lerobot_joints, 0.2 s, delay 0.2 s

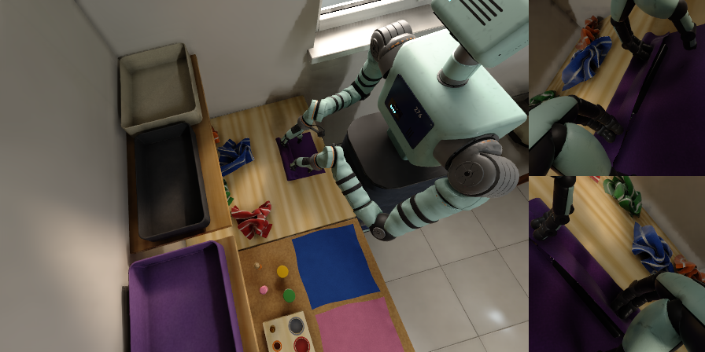R joints -5 16 -18 127 26 -93 52, 363 -195 22, 0 0 -100, 100 -1 0, 49, tips 13 9 104, 18 71 105, 3 70 105. L joints 32 14 -60 107 33 -94 72, 361 -60 24, 1 0 -100, -86 51 0, 49, tips 12 -8 105, 18 -70 105, 4 -71 105. Torso joints 273. Base. Camera 568 332 955, -4 -40 -92, -96 25 -7
{"right_j1.pos": -4.8, "right_j2.pos": 16.3, "right_j3.pos": -18.0, "right_j4.pos": 127.5, "right_j5.pos": 26.1, "right_j6.pos": -93.3, "right_j7.pos": 51.8, "right_grip.pos": 61, "right_thumb_x.pos": 12.7, "right_thumb_y.pos": 8.6, "right_thumb_z.pos": 104.3, "right_index_x.pos": 17.6, "right_index_y.pos": 70.5, "right_index_z.pos": 105.1, "right_middle_x.pos": 3.5, "right_middle_y.pos": 70.4, "right_middle_z.pos": 105.2, "left_j1.pos": 32.1, "left_j2.pos": 13.7, "left_j3.pos": -60.0, "left_j4.pos": 107.4, "left_j5.pos": 32.6, "left_j6.pos": -93.5, "left_j7.pos": 72.0, "left_grip.pos": 61, "left_thumb_x.pos": 12.5, "left_thumb_y.pos": -8.5, "left_thumb_z.pos": 104.6, "left_index_x.pos": 17.7, "left_index_y.pos": -70.0, "left_index_z.pos": 105.3, "left_middle_x.pos": 3.8, "left_middle_y.pos": -70.6, "left_middle_z.pos": 105.3, "t1.pos": 273.1, "forward.pos": 0.0, "left.pos": 0.0, "turn_left.pos": 0.0}

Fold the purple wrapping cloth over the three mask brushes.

{"right_j1.pos": -6.9, "right_j2.pos": 16.5, "right_j3.pos": -18.8, "right_j4.pos": 128.9, "right_j5.pos": 25.0, "right_j6.pos": -92.7, "right_j7.pos": 51.9, "right_grip.pos": 61, "right_thumb_x.pos": 12.7, "right_thumb_y.pos": 8.5, "right_thumb_z.pos": 104.3, "right_index_x.pos": 17.6, "right_index_y.pos": 70.5, "right_index_z.pos": 105.1, "right_middle_x.pos": 3.5, "right_middle_y.pos": 70.5, "right_middle_z.pos": 105.2, "left_j1.pos": 31.5, "left_j2.pos": 14.0, "left_j3.pos": -61.5, "left_j4.pos": 108.7, "left_j5.pos": 31.9, "left_j6.pos": -94.4, "left_j7.pos": 73.6, "left_grip.pos": 62, "left_thumb_x.pos": 12.6, "left_thumb_y.pos": -8.2, "left_thumb_z.pos": 104.5, "left_index_x.pos": 17.7, "left_index_y.pos": -70.2, "left_index_z.pos": 105.4, "left_middle_x.pos": 3.8, "left_middle_y.pos": -70.7, "left_middle_z.pos": 105.3, "t1.pos": 273.0, "forward.pos": 0.0, "left.pos": -0.1, "turn_left.pos": 0.0}
